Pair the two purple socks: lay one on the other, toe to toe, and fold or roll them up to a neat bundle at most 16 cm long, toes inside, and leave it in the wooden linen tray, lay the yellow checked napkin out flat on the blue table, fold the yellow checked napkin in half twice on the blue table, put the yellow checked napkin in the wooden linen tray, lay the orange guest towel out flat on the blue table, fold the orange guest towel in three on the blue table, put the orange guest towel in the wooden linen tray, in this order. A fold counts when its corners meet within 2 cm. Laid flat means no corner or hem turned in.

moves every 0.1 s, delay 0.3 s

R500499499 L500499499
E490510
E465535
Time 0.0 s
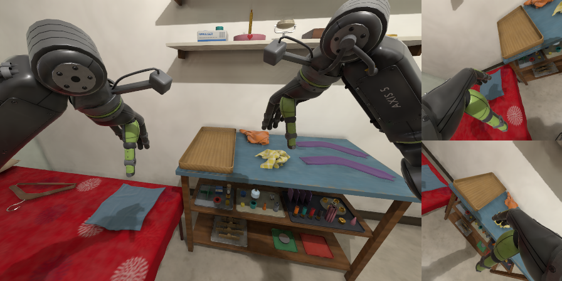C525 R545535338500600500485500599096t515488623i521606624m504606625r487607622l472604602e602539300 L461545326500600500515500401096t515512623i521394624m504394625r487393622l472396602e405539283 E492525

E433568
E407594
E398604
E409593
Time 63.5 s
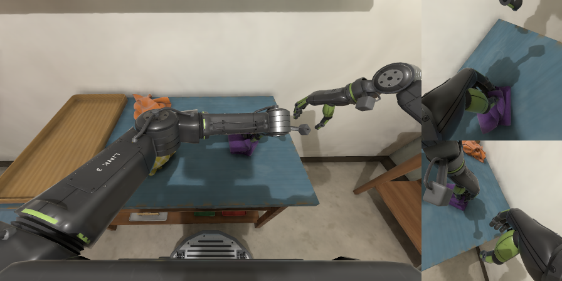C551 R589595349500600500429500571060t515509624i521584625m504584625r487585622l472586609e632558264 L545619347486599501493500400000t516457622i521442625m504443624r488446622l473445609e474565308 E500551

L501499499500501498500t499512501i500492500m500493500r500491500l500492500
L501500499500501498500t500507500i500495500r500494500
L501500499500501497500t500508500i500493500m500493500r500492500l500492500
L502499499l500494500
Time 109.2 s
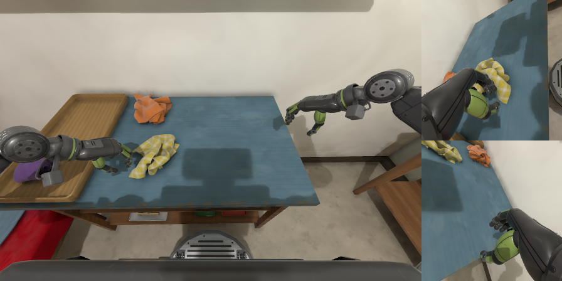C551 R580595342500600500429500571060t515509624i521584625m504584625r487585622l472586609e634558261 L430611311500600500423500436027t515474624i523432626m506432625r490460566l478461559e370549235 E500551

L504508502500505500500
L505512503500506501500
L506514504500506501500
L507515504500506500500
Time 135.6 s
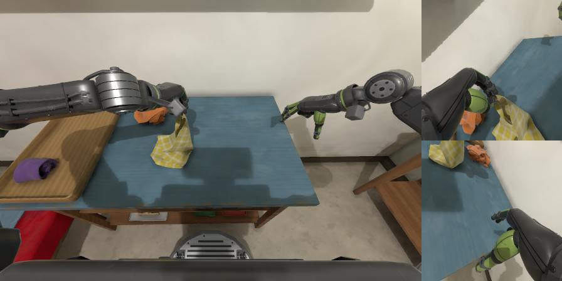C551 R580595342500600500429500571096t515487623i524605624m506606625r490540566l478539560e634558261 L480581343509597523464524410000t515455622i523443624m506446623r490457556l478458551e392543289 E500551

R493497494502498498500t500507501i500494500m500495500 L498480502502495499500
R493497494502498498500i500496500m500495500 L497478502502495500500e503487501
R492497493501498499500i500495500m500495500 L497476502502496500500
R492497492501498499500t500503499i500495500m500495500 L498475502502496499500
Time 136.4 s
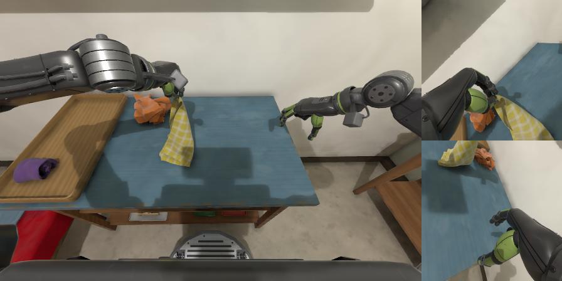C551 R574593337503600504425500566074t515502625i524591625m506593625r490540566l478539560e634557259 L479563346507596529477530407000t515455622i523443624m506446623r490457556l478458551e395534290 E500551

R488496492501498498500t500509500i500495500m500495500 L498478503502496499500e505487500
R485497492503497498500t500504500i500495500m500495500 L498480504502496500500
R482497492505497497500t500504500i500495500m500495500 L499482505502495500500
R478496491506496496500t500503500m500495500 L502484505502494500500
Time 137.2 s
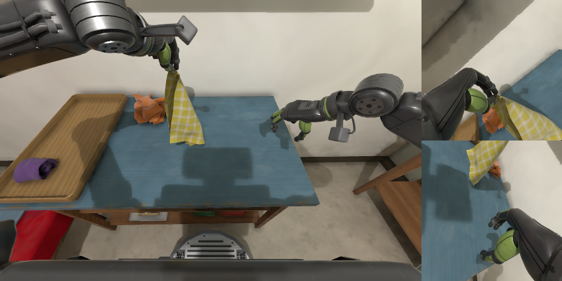C551 R560591331511598516420499560053t515512625i524579625m506581625r490540566l478539560e633558263 L479547352502594535494535407000t515455622i523443624m506446623r490457556l478458551e402525293 E500551

R465496490505496497500t500504500i500496500m500495500 L517487509502492500500
R465496490506496496500t500504500 L518488510502491500500e530486511
R465496492506496496500t500505500i500496500m500496500 L519488510502491500500
R466496494505496496500t500505500 L519489509502491500500
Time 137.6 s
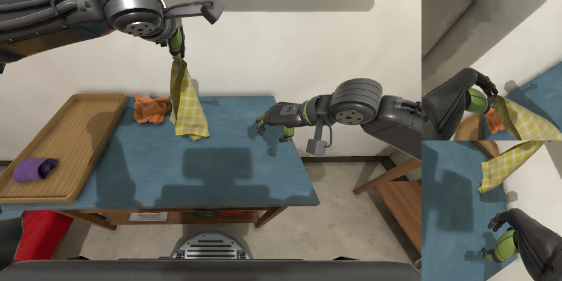C551 R548589327514596523417499555044t515516625i523576625m506576625r490540566l478539560e628559273 L485541355498593537504537407000t515455622i523443624m506446623r490457556l478458551e412520298 E500551

R467496495505497496500t500502500i500499500l501500499 L519490509502492500500
R467495497506497497500t500507499i500496500m500496499r500501498l501500498 L517491508503492501500
R466495498507497497500t500503500i500499500m500499500r500501500l500500499 L516492507503491501500
R465495498507498496500t500507498i500496499m500497499r500500499l500500499 L513493506502491500500
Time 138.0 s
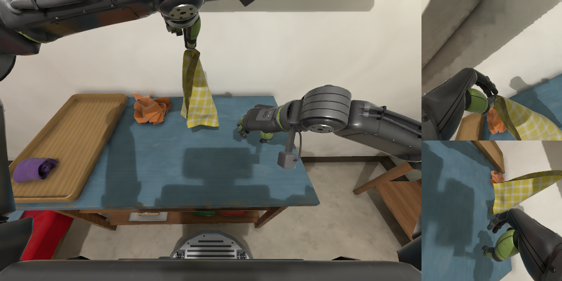C551 R534588325519593531414500551036t515521625i523572625m506572625r490540566l478539560e618561286 L493538360493592538516539409000t515455622i523443624m506446623r490457556l478458551e426515302 E500551

R463495499507498496500t500501500i500499500m500499500r500500501l500500501 L510493504502492500500
R462495500507497497500t500499500 L505496502
R463495500507497497500i500501501m500501501
R464496500507498496500t500503500i500498500m500498500r500500499l500500499 L498499499500500499500
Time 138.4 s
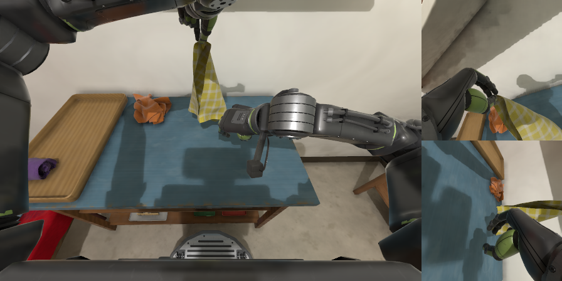C551 R517586325522588542412500547027t515527624i523569625m506569625r490540565l479539559e603562299 L499535363487591540528542414000t514455621i523443624m506446623r490457556l478458551e438512304 E500551

R465496501507498496500t500499500i500499500m500501500r500500501l501500500
R468495501508497497500t500504499i500497499m500498499r500500499
R472496500508497497500t500499500i500499500m501500500r500500501l500500501
R477497500507498496500t500504500i500498500m500498500r500500499l500500499e474492508 L501499498
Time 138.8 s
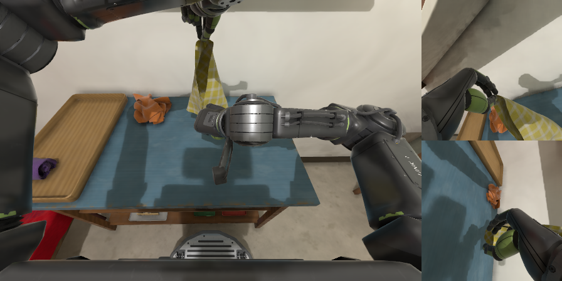C551 R502585326525582552410500544027t515526624i524568625m506569625r490540566l479539559e586561308 L499534363487591540528542414000t514455621i523443624m506446623r490457556l478458551e439512304 E500551

R481497500506498497500t500498501i500501501m500501501r500500501l499500500
R489498499504499498500t500503500i500498500m500498500r500500499l500500499
Rt500498500i500501500m500499500r500500501l500500501
Rm500499500
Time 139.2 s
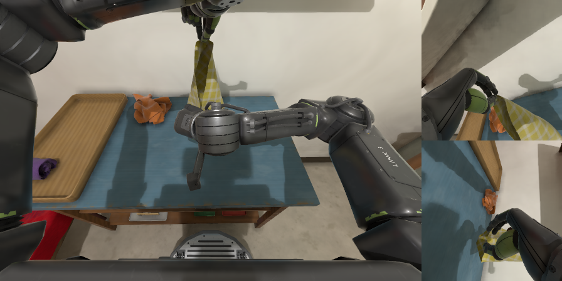C551 R493584327527575560409500541024t515528624i524567625m506568625r490540566l479539559e574558312 L500535363487591540528542414000t514455621i523443624m506446623r490457556l478458551e439513304 E500551

hold
hold
hold
hold
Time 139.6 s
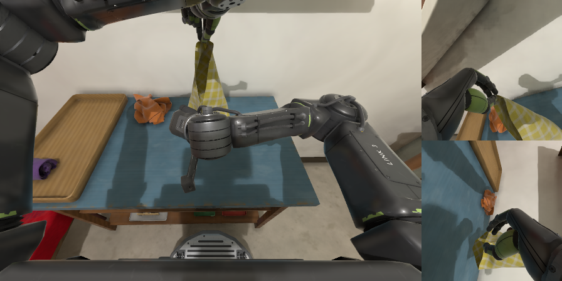C551 R493584327528574561409500541026t515526624i524567626m506567625r490540566l479539560e572558312 L500535363487591540528542414000t514455621i523443624m506446623r490457556l478458551e439513304 E500551

hold
hold
hold
R499498499
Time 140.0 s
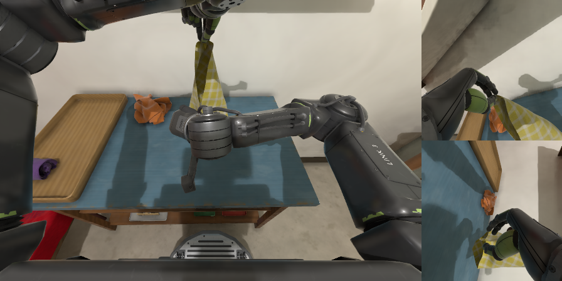C551 R493584327528574561409500541026t515526624i524567626m506567625r490540566l479539560e572558312 L500535363487591540528542414000t514455621i523443624m506446623r490457556l478458551e439513304 E500551

hold
hold
hold
L500499499
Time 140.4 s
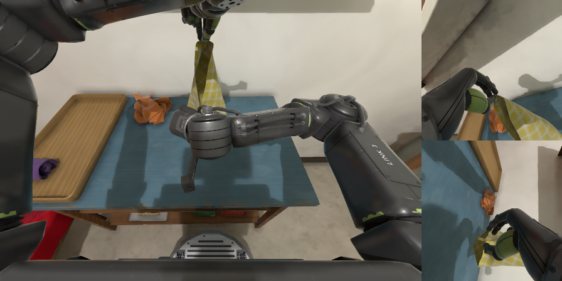C551 R492584327528574561409500541026t515526624i524567626m506567625r490540566l479539560e572558312 L500535363487591540528542414000t514455621i523443624m506446623r490457556l478458551e439513304 E500551

hold
hold
hold
hold
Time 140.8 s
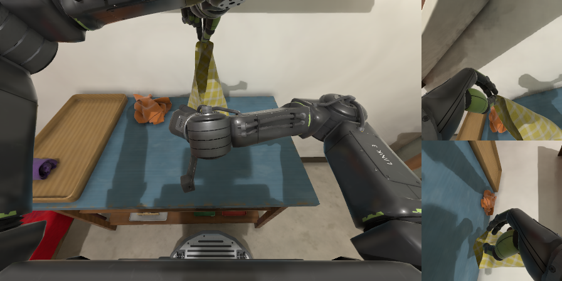C551 R492584327528574561409500541026t515526624i524567626m506567625r490540566l479539560e572558312 L500535363487591540528542414000t514455621i523443624m506446623r490457556l478458551e439513304 E500551

hold
hold
hold
hold
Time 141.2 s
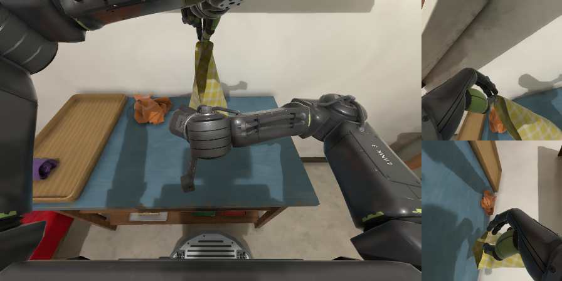C551 R492584327528574561409500541026t515526624i524567626m506567625r490540566l479539560e572558312 L500535363487591540528542414000t514455621i523443624m506446623r490457556l478458551e439513304 E500551

hold
hold
hold
hold
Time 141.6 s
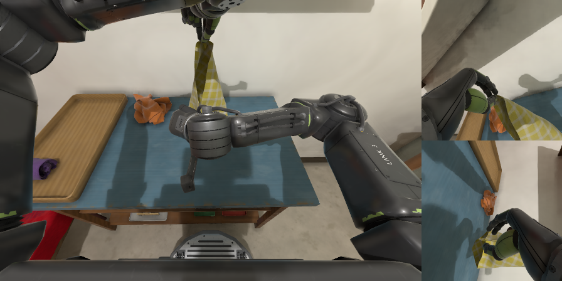C551 R492584327528574561409500541026t515526624i524567626m506567625r490540566l479539560e572558312 L500535363487591540528542414000t514455621i523443624m506446623r490457556l478458551e439513304 E500551

hold
hold
hold
hold
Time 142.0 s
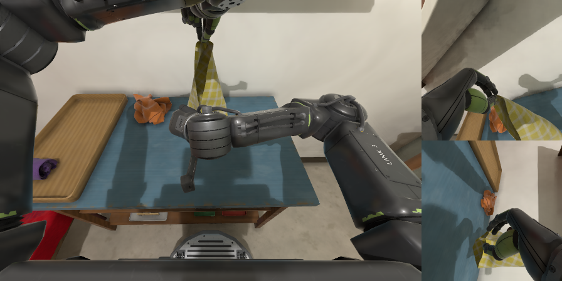C551 R492584327528574561409500541026t515526624i524567626m506567625r490540566l479539560e572558312 L500535363487591540528542414000t514455621i523443624m506446623r490457556l478458551e439513304 E500551

hold
hold
hold
hold
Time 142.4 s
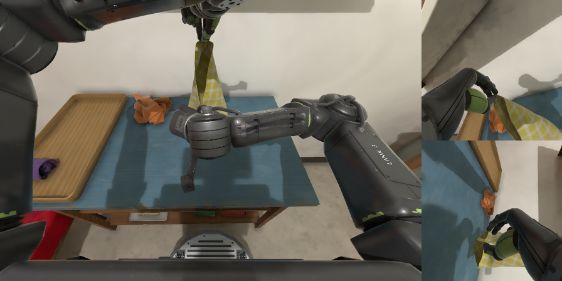C551 R492584327528574561409500541026t515526624i524567626m506567625r490540566l479539560e572558312 L500535363487591540528542414000t514455621i523443624m506446623r490457556l478458551e439513304 E500551

R503494501503497499500m500501500
R505488504507494499500t500499500i500501500
R507482507508494498500
R508479508507494498500m500501500
R509477509507494498500
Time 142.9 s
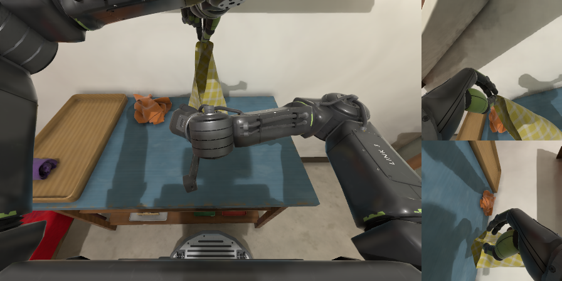C551 R493581328526571565407499537027t515526624i524568626m506568625r490540566l479539560e575557312 L500535363487591540528542414000t514455621i523443624m506446623r490457556l478458551e439513304 E500551

R509477510508494498500t500499500i500501500m500501500
R509476511508494498500
R509477511508494498500t500499500i500501500m500501500
R509480512508494498500
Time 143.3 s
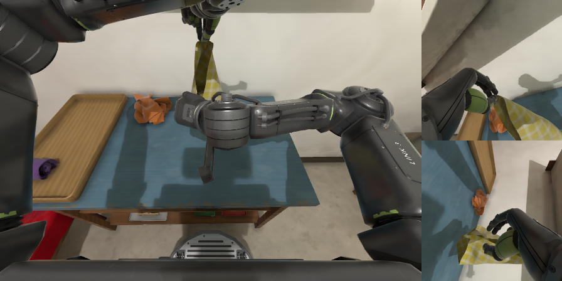C551 R497571333521561576404498527029t515525624i524569626m506569625r490540566l479539560e581551311 L500535363487591540528542414000t514455621i523443624m506446623r490457556l478458551e439513304 E500551

R508483512507494497500t500499500i500501500m500501500
R506487512507494497500
R504492511507494498500
R503498512505496499500
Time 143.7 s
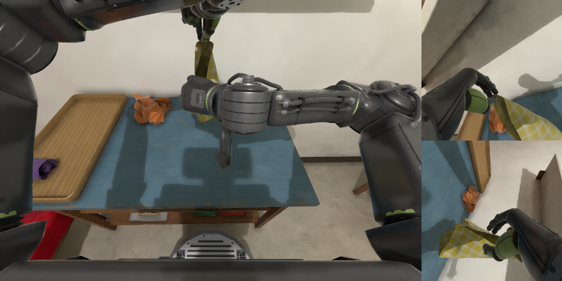C551 R500563339516553583402499520030t515524624i524570626m506570625r490540566l479539560e589548308 L500535363487591540528542414000t514455621i523443624m506446623r490457556l478458551e439513304 E500551

R503501512
R502502513
R501503513
R501505513
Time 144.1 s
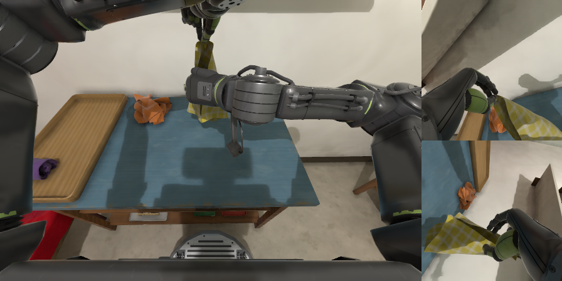C551 R502561344512547588401500514031t515524624i524570626m506570625r490540566l479539560e593549306 L500535363487591540528542414000t514455621i523443624m506446623r490457556l478458551e439513304 E500551

R501505512
R501505512e502501499
R501505511
R501503509
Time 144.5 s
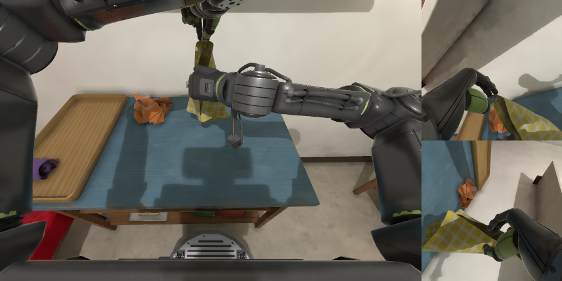C551 R502564350512547587401500514031t515524624i524570626m506570625r490540566l479539560e594551306 L500535363487591540528542414000t514455621i523443624m506446623r490457556l478458551e439513304 E500551

R501502506
R500501503
hold
hold
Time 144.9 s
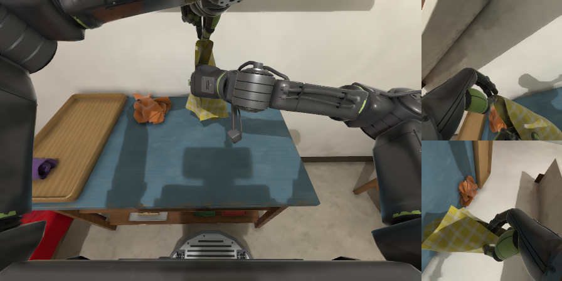C551 R503565355512547587401500514031t515524624i524570626m506570625r490540566l479539560e595550305 L500534363487591540528542414000t514455621i523443624m506446623r490457556l478458551e439512304 E500551

hold
hold
hold
hold
